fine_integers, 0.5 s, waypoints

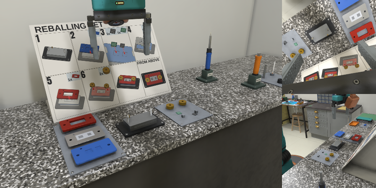R 590 272 1117, 0 0 -100, 0 100 0, 110. Camera 81 338 1228, 90 -19 -40, -22 -97 -3
58961,27238,111726,0,-31398,32,11000

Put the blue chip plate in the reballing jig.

57724,28533,110035,654,-31379,45,10654
